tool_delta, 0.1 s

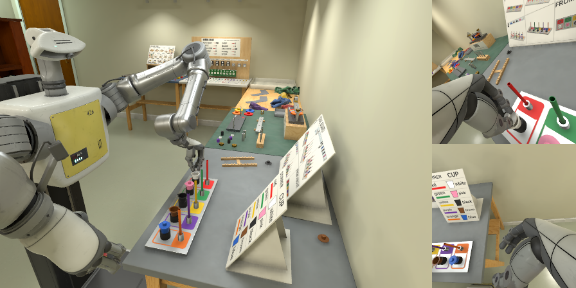R -210 357 355, -10 72 69, 77 50 -41, 47, tips 13 19 135, 26 83 135, 7 83 136, -11 44 71. L -78 493 883, 0 100 0, -68 0 -73, 3, tips 17 -40 134, 26 -60 136, 7 -58 135, -11 -46 60. Base. Camera 579, 1 40 92, 100 -1 0

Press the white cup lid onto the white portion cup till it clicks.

R500500500500500500501t500500500i500500500m500500500r500500500 L500500501500500500497t500489497i498508497m500503498r500501500 B500500500
